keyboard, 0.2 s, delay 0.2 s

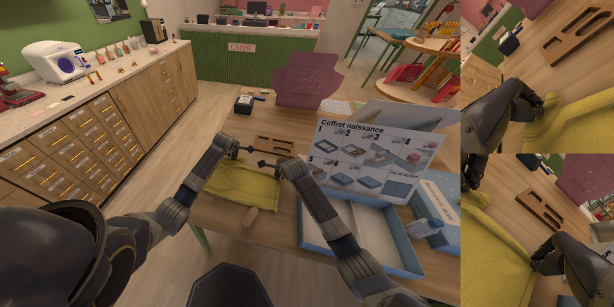R 219 604 405, 0 100 0, 26 0 96, 0, tips 15 40 125, 21 50 125, 6 49 126, -13 47 122, -28 49 109. L 21 603 522, 0 100 0, -27 0 -96, 0, tips 15 -40 125, 22 -52 126, 3 -51 125, -12 -47 122, -28 -49 109. Base. Head 14 48. Camera 620, 0 74 67, 100 0 0

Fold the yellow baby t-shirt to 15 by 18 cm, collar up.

R> r5 s2 i2 L> a1 r19 s6 i1 l1
